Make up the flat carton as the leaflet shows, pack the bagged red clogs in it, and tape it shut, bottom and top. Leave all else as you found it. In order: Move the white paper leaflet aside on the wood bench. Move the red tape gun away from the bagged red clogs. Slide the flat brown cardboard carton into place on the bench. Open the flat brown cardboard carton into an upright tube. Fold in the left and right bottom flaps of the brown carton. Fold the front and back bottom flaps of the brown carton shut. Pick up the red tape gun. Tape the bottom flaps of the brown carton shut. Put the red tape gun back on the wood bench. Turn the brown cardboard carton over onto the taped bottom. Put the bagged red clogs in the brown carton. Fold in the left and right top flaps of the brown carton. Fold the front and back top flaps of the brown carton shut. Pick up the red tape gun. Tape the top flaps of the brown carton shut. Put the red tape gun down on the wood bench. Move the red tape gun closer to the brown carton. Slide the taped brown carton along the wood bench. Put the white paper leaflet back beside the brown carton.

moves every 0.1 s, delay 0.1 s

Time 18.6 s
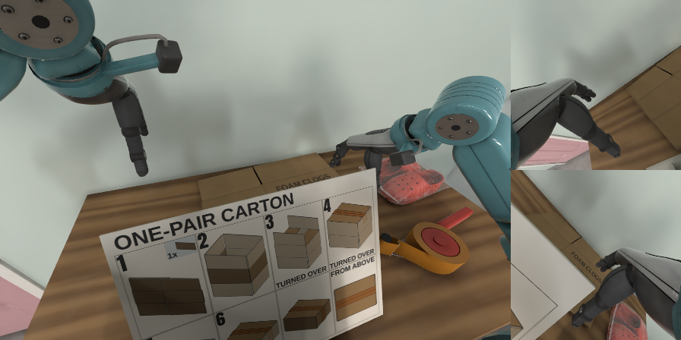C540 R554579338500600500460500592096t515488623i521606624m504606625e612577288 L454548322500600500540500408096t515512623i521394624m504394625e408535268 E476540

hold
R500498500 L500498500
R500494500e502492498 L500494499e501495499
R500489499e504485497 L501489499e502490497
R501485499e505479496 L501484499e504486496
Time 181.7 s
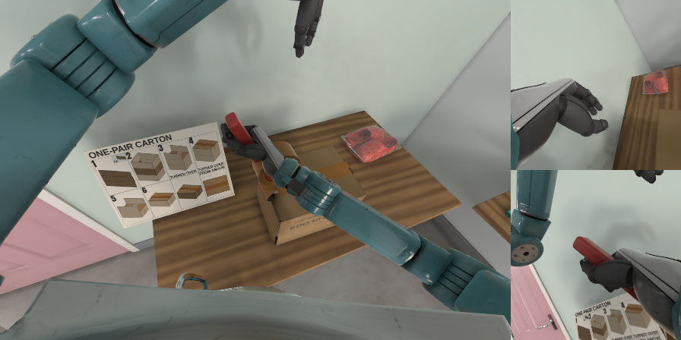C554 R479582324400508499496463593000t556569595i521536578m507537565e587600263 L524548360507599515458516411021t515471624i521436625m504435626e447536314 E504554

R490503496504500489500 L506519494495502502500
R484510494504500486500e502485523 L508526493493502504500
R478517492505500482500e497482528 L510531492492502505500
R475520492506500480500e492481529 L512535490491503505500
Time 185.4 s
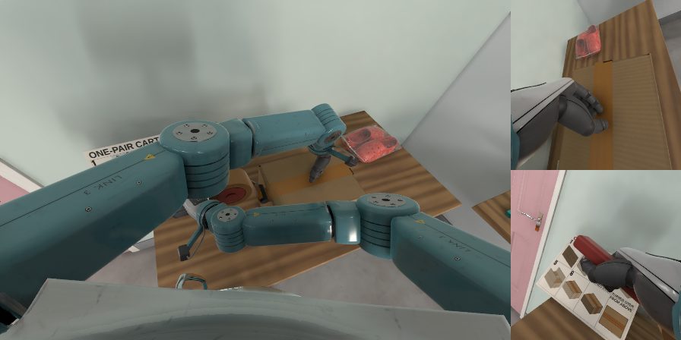C554 R449630315449584516456458579000t556569595i521536577m507537565e557589286 L545632341483595473447467422017t515471625i521441624m504439624e479561300 E504554

Li501484504m500489504
Li501483504m500489504
R503500502 Li501482503m499489504
R506501502499499498500 L497511499i501481503m499489504
R509502502 L497512499i501481503m499488504
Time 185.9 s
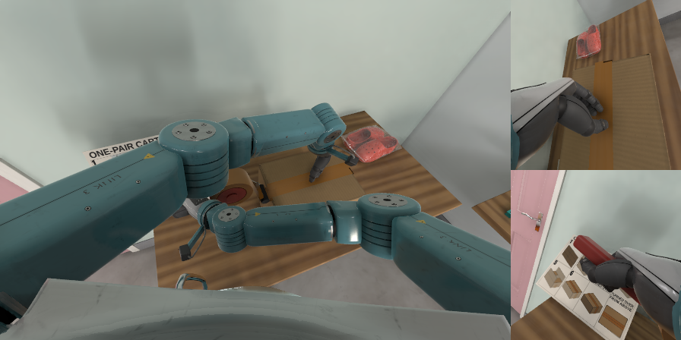C554 R449630315449584516456458579000t556569595i521536577m507537565e558589286 L545631341482595473447468421018t515471624i521439625m504437625e479560300 E504554

R509503503e507498502 Li501480503
R506505503500500499500e504500500 Li501479503
R504509503e501502498 Li501478503
R504514503e501504496 Li501478503m500488504
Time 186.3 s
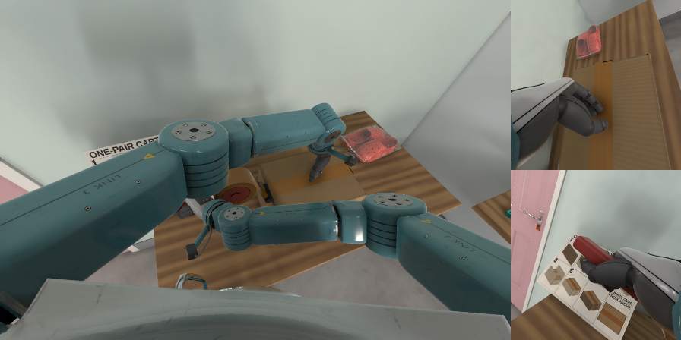C554 R452631315449585515455459579000t556569595i521536577m507537565e560589286 L545631341483595473447468421019t515471624i521439625m504436625e479561300 E504554

R505516503e501505495 Li501478503m500488504
R506517504e502507494 L498513499i501477503
R507518505e503509492
R509518505e505510490 Li501477502
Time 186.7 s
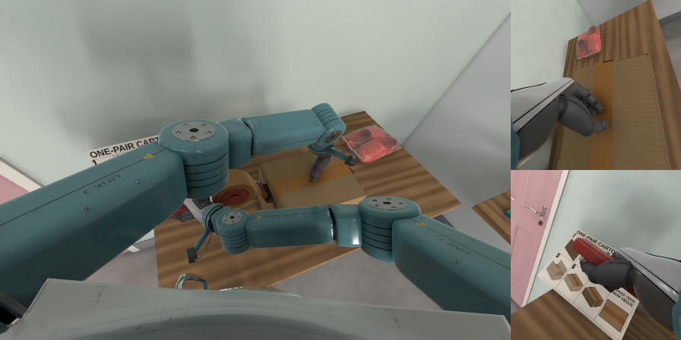C554 R451636315452586516453459578000t555568596i521536577m507537564e559590285 L545631341483595473447468421020t515471624i521438625m504435625e480560301 E504554

R510518506e506511489 Li501476502
R509518505e506512488
R509519506e507513486 L497514500498499502500
R510519506e507514485 L497514500i501478502
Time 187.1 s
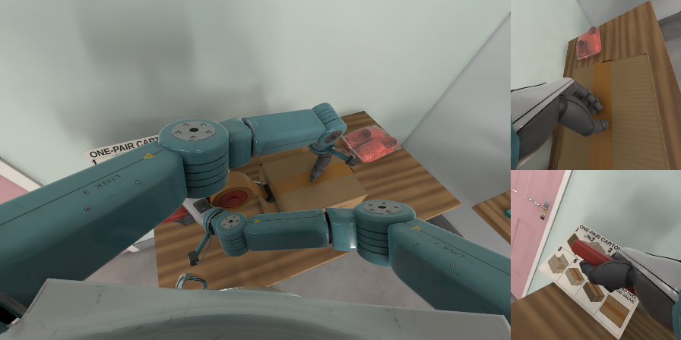C554 R452642315456588517450460577000t555567597i521536578m507537563e557591284 L546631341483595474447469421022t515471624i521435625m504433625e480560301 E504554

R510519506e508515483 Lm500492504
R508516505e508516483 Lm499494504
Rt497516488m498506502e510514485 Li501480502
Rt498516487m498507503 Lm499495504
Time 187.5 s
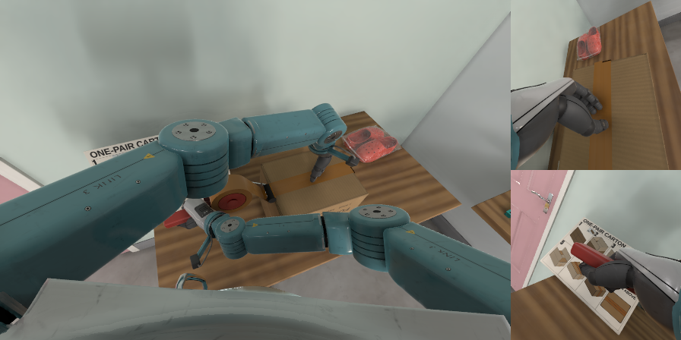C554 R453648315460590518448461576000t553565599i521536578m506537563e555593283 L546631341483595474447469421023t515471624i521434625m504432626e480560301 E504554

Rt499517486m498507503
Rm499507501 Lm499495504
R507500506m500504498 L496514500i501481503
R506492506m502502495e516510490 L496513500m499495503
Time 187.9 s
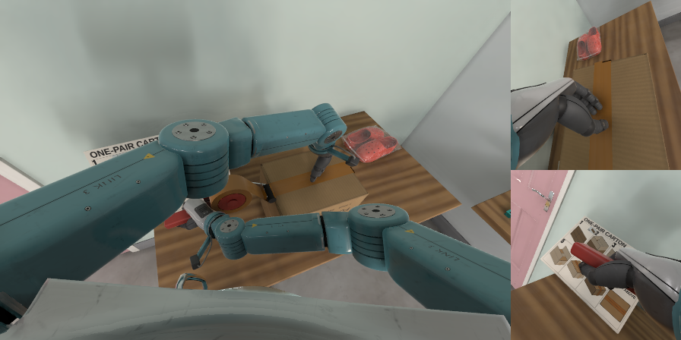C554 R453648315461590518448462576000t555565599i521536578m504544568e555592283 L546631341483595474447469421023t515471624i521434625m504434626e480560301 E504554

R506485506e517507494 Lm500495503
R505482505t495516488m502495495e517506495 Li501481502
R504483504m501494495e515505496 Li501481502m500496502
R503483504t494515490m501494495e512503498 L495513499
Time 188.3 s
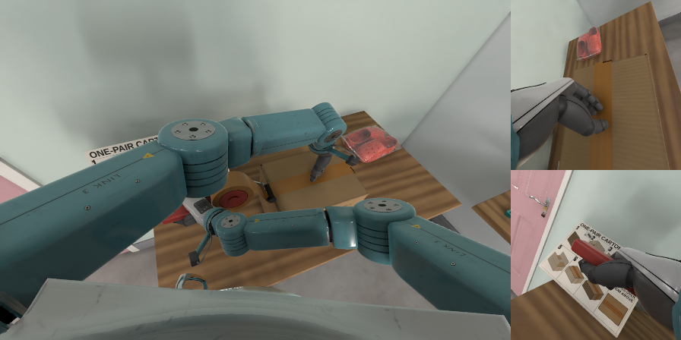C554 R452641315457589517450461577000t557566597i521536578m506541567e557591285 L546631341483595473447469421022t515471624i521435626m504435627e479560301 E504554

R502485503m500496493e509502498 Li501481501m500495501
R500491502t493514492m499500493e505503497 Lm500496501
R498496501m499502494e502504496
R497497500e500503497 Li501482502
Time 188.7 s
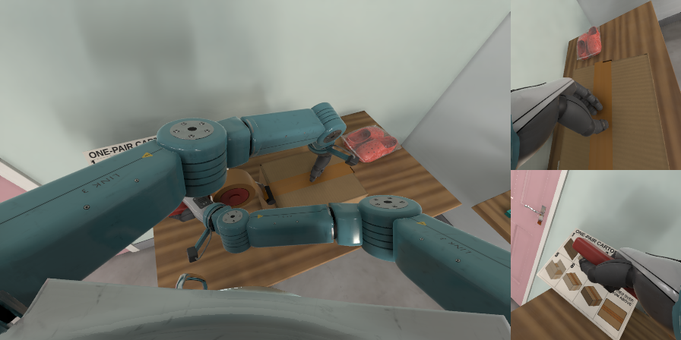C554 R451636315452586516453459579000t558568596i521536578m506537564e558590285 L545631341483595473447468421022t515471625i521435625m504435626e478560301 E504554

R497497500e499501498 Lm500496501
Rt492513494m500505499e500499500
R500499501500500500500t491512494
Rm500506500 Li500482502
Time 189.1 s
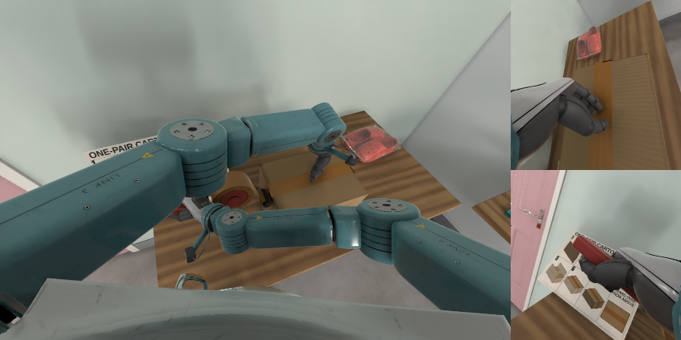C554 R450635315449585515455459579000t557568596i521536578m505538567e558591284 L545631341483595473447468421022t515471625i521435625m504434626e478560301 E504554

Rt491513493m500504497 Lm499497501
Rm501502494 Li500483502
Rm501500491
hold
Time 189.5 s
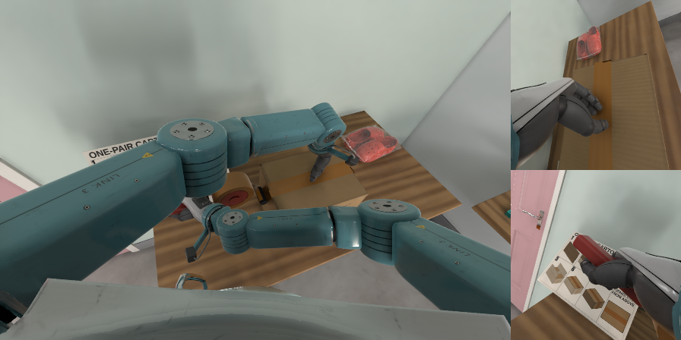C554 R450635315448584515455459579000t554568597i521536577m505540569e558591284 L545631341483595473447468421022t515471625i521435625m504434626e478560301 E504554

Lm500497501
Li501483503m500498501
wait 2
R504498503499501498500
R507497504498501499500
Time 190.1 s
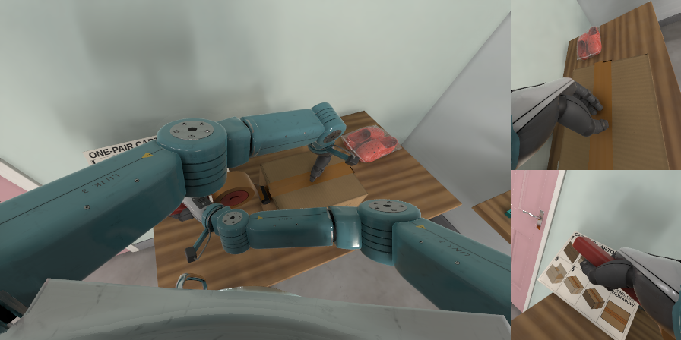C554 R450635315448584515455459579000t554568597i521536577m505539567e558591284 L545631341484595473447468421022t515471625i521435625m504434626e478560301 E504554

R508497505498501499500 Li501483502
R506500504 Lm501499500
R504506503t497514490m500502495e502500500
R504511503t498514489m500502493e500502498
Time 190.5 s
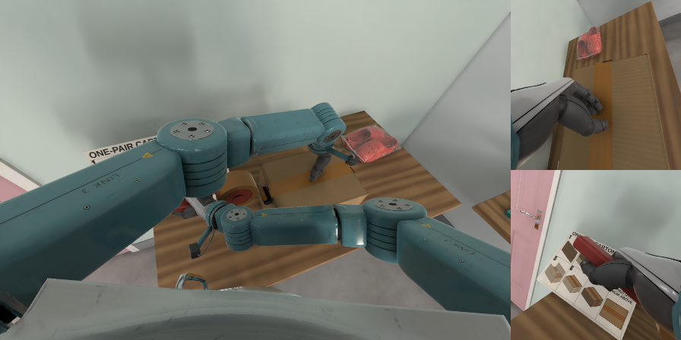C554 R452634316448584513457460581000t554568597i521536577m505539568e560590285 L545631341484595473447468421022t515471625i521435625m504434626e478560301 E504554

R503513503t498514489m500501492e499503497
R502514502t497514490m500500490e498503496 Li500484503
R502514502t495513491e497503496 Lm499500500
R502513501t494513492e498503496
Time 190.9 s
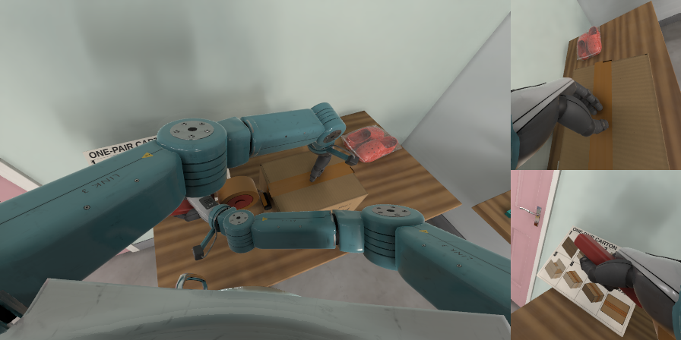C554 R453640316448584513457460581000t560569594i521536577m505539567e560593282 L545631341484595473447468421022t515471625i521435625m505434625e478560301 E504554

R502513501e497504496
R502513502e497504496 Lm500501500
R502514502e497504496 Li501483502
R502512501e497503497
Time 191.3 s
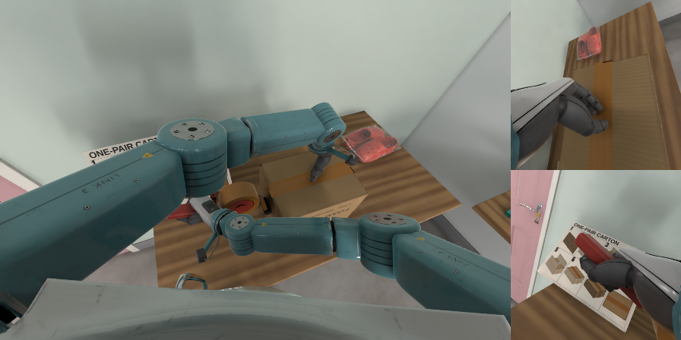C554 R453646316448584513457461581000t560570593i521536577m505538567e559595279 L545631341484595473447469421021t515471625i521436626m504435625e478560301 E504554

R501508501e498501499
Re499499501
R501500501e500497503
Re500497503
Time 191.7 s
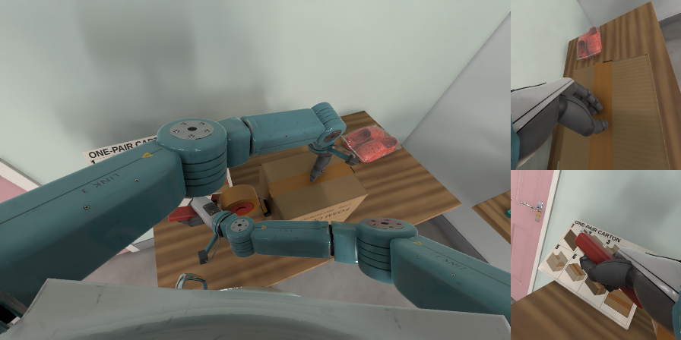C554 R453649316448584513457460581000t560570593i521536577m506538567e558597278 L545631341484595473447469421021t515471625i521436626m504435625e478560301 E504554

Re500497503
Li501482502
R500500501
R496502500
R491504498500500499500
